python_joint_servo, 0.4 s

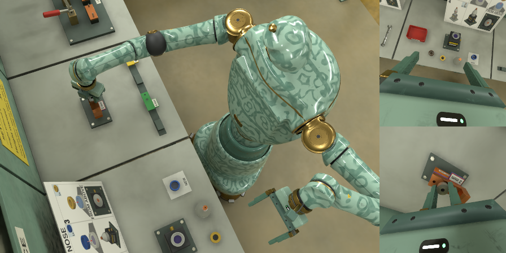R joints 78 26 -41 47 96 -130 19, 636 -342 103, 1 0 -100, -58 81 -1, 26. L joints 68 103 -26 139 120 -90 -115, 382 371 327, 65 -2 -76, -8 -100 -4, 110. Torso joints 311. Base. Camera 727 308 1376, -27 -27 -93, -86 50 11
right.servo_j([1.361, 0.453, -0.716, 0.829, 1.669, -2.269, 0.339])
right.gripper.move(0.026)
left.servo_j([1.182, 1.793, -0.460, 2.431, 2.100, -1.576, -1.999])
left.gripper.move(0.110)
torso.move(0.311)
base.move(0.000, 0.000, 0.000)

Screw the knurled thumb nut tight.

right.servo_j([1.368, 0.462, -0.744, 0.827, 1.686, -2.249, 1.294])
right.gripper.move(0.015)
left.servo_j([1.181, 1.792, -0.459, 2.431, 2.100, -1.577, -1.998])
